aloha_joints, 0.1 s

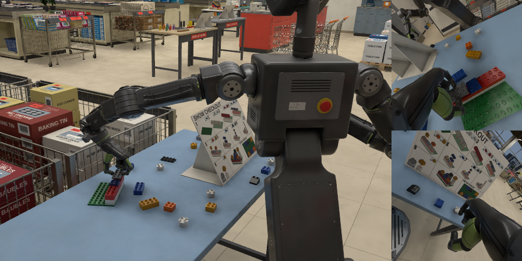R joints 1 40 -31 135 32 -72 6, 310 -118 99, 0 0 -100, 71 71 0, 26, tips 16 18 106, 16 76 108, 6 43 74, -10 40 67, -21 39 60. L joints 15 77 -42 53 118 -92 -137, 229 588 56, -10 2 -99, 19 98 1, 16, tips 17 -25 107, 17 -67 108, 6 -45 62, -10 -42 56, -22 -42 51. Torso joints 468. Base. Camera -1139 473 748, 93 -12 -35, -12 -99 2
[0.259, 1.347, -0.732, 0.920, 2.066, -1.600, -2.390, 0.16, 0.017, -0.025, 0.107, 0.017, -0.067, 0.108, 0.006, -0.045, 0.062, -0.010, -0.042, 0.056, -0.022, -0.042, 0.051, 0.013, 0.705, -0.547, 2.365, 0.563, -1.249, 0.111, 0.27, 0.016, 0.018, 0.106, 0.016, 0.076, 0.108, 0.006, 0.043, 0.074, -0.010, 0.040, 0.067, -0.021, 0.039, 0.060, 0.468, 0.000, 0.000, 0.000]

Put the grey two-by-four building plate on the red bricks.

[0.273, 1.325, -0.735, 0.893, 2.046, -1.609, -2.390, 0.01, 0.018, -0.038, 0.101, 0.020, -0.053, 0.102, 0.006, -0.045, 0.062, -0.010, -0.042, 0.057, -0.021, -0.041, 0.052, 0.013, 0.705, -0.547, 2.365, 0.564, -1.249, 0.111, 0.28, 0.017, 0.018, 0.106, 0.016, 0.076, 0.108, 0.006, 0.043, 0.074, -0.010, 0.040, 0.066, -0.022, 0.039, 0.059, 0.468, 0.000, 0.000, 0.000]
